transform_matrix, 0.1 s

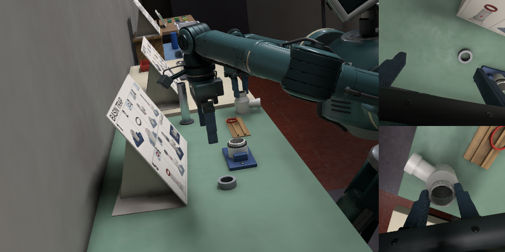R 241 -560 80, 0 0 -100, 83 56 0, 38. L 463 91 205, 0 0 -100, 0 -100 0, 110. Base. Camera 580 1056 569, -7 -94 -34, -98 13 -15
right matrix: -0.564 0.826 0.002 0.241 0.826 0.564 0.002 -0.560 0.001 0.003 -1.000 0.080; gripper: 0.038
left matrix: 1.000 0.000 0.000 0.463 0.000 -1.000 0.000 0.091 0.000 0.000 -1.000 0.205; gripper: 0.110
base: 0.000 0.000 0.000

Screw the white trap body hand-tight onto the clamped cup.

right matrix: -0.571 0.821 0.001 0.242 0.821 0.571 0.002 -0.558 0.001 0.003 -1.000 0.084; gripper: 0.030
